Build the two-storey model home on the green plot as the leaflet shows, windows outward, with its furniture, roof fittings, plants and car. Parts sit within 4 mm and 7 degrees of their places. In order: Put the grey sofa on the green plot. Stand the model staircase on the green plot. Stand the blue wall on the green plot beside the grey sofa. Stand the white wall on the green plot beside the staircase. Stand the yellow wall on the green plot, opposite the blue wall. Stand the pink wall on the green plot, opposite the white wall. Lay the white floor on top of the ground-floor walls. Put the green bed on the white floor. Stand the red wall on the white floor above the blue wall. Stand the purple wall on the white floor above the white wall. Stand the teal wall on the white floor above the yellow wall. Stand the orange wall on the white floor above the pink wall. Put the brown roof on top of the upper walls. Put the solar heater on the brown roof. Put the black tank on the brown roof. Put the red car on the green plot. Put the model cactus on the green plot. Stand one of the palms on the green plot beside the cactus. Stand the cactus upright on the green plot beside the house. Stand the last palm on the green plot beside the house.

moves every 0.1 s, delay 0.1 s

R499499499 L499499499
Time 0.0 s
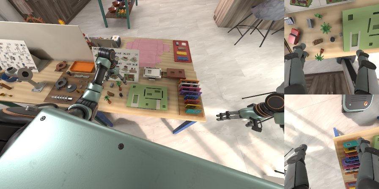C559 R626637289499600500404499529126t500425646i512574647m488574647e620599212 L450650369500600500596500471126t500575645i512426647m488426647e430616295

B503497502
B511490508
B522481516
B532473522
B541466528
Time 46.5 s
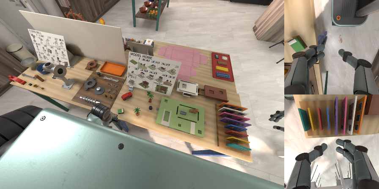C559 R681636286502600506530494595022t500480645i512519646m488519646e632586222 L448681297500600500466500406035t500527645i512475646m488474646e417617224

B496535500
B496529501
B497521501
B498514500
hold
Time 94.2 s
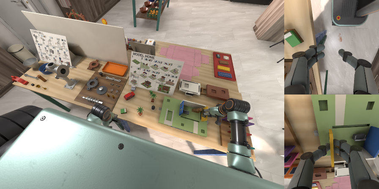C559 R613670309496599515405492529002t500490645i512510646m488509647e592621225 L448680297500600500466500406035t500527645i512475646m488474646e414617225

R501501503
hold
hold
R499499499
hold
hold
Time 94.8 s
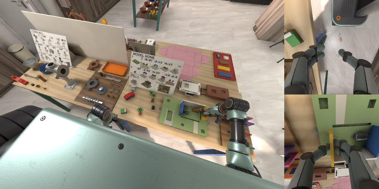C559 R614671310496599514405492529002t500490645i512510646m488509647e592621227 L448680297500600500466500406035t500527645i512475646m488474646e414617225

hold
R499498499500500499500
R499500499
R499502499
R499504498
R499504498
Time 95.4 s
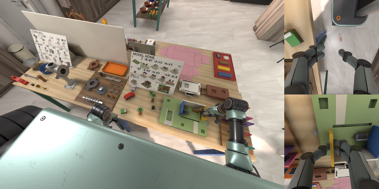C559 R614672310497599513404493529002t500490645i512510646m488509647e591622227 L448680297500600500466500406035t500527645i512475646m488474646e414617225

R499502497
R499501497499500500500
R500501499496500501500
R500502503493500502500
R501503504494500502500
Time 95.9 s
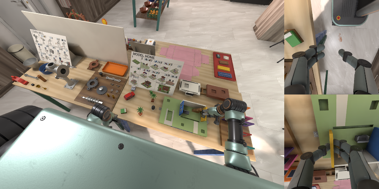C559 R614674310496599511404493529002t500490645i512510646m488509646e590622228 L448680297500600500466500406035t500527645i512475646m488474646e414617225

R501503503496500501500
R501502503496500501500
R500501501
hold
hold
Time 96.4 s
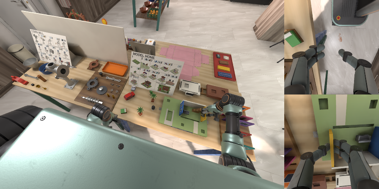C559 R614675312493600502405493529002t500490645i512509646m488509647e590621235 L448680297500600500466500406035t500527645i512475646m488474646e414617224

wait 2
Rt500509496i500493497m500492497
Rt500501500i500499500m500499500
Rt500499500i500501500m500501500
Rt500497500i500503500m500503500
Rt500497500i500504500m500504500
Rt500493500i500507500m500508500
R500497499t500493500i500507500
R499495500i500505500
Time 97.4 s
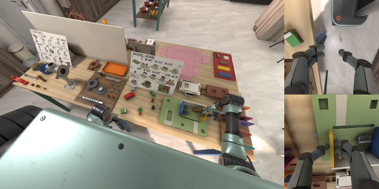C559 R614675311493600502405493529014t500484646i512515647m488515647e589621235 L448680297500600500466500406035t500527645i512475646m488474646e414617224

R500488500
R503480501500502500500
R517478501499514500500
R533480501499527500500
R544486500499536500500
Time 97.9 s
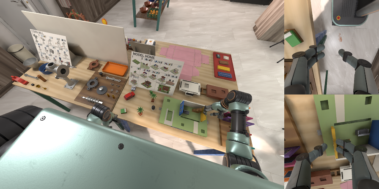C559 R620667312494600503410493543021t500480646i512519647m488519647e593619236 L448680297500600500466500406035t500527645i512475646m488474646e414617224

R550492500499542499500
R551495501500543499500
R550496502500544499500
R548497503500543499500
R548497503501542499500
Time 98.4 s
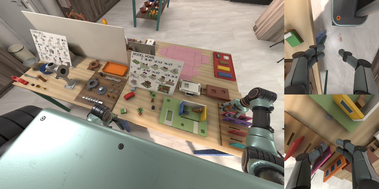C559 R646664313497600504467495594022t500480646i512519647m488519647e606609241 L448680297500600500466500406035t500527645i512475646m488474646e414617224

R542498501501537500500
R533498499501530500500
R524499499501522499500
R516500499500515499500
R508500500500508499500
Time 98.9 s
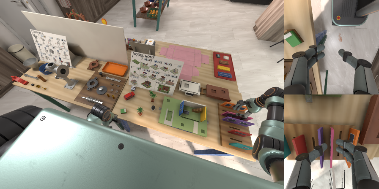C559 R665664313500600506524494597022t500480646i512519647m488519647e613599250 L448680297500600500466500406035t500527645i512475646m488474646e414617224

R503500501501504499500
hold
R498499500
hold
hold
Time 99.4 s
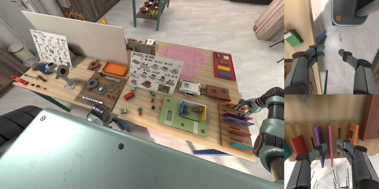C559 R667665314501600507529493595022t500480646i512519647m488519647e613597252 L448680297500600500466500406035t500527645i512475646m488474646e414617224

hold
hold
R498507499499500500500
R497514498
R496518499
R497517499
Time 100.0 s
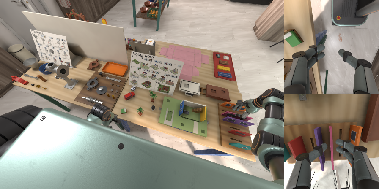C559 R666669314501600506529494595022t500480646i512519647m488519647e612597253 L448680297500600500466500406035t500527645i512475646m488474646e414617224

R499514500
R500510500
R499506500
R499502500
hold
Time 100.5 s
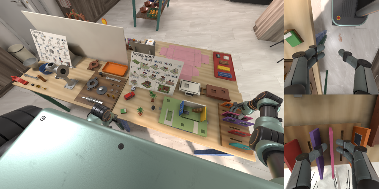C559 R666676314501600506529494595022t500480646i512519647m488519647e611596257 L448680297500600500466500406035t500527645i512475646m488474646e414617224

hold
R499499498
hold
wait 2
Rt500505500i500495500m500494500
hold
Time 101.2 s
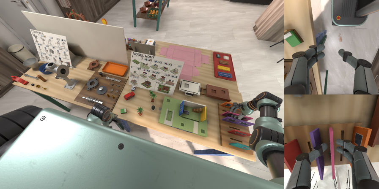C559 R666676314501600506529494595021t500480646i512519647m488519647e611596257 L448680297500600500466500406035t500527645i512475646m488474646e414617224

Rt500505500i500495500m500494500
Rt500505500i500494500m500494500
Rt500505500i500495500m500494500
Rt500505500i500495500m500494500
Rt500505500i500494500m500493500
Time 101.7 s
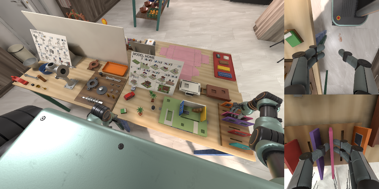C559 R666676314501600506529494595006t500488646i512511647m488511647e611596257 L448680297500600500466500406035t500527645i512475646m488474646e414617224

Rt500501500i500499500m500497499
Rt500508496i500494497m500493496
Rt500516492i500489494m500488493
Rt500520489i500485493m500484492
hold
hold
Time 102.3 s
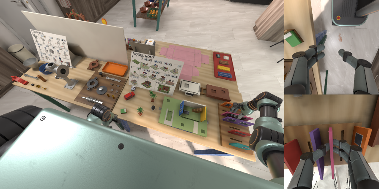C559 R666676314501600506529494595002t500489645i512509646m488509647e611596257 L448680297500600500466500406035t500527645i512475646m488474646e414617224

hold
hold
hold
R499492499
R498482500
R498467500
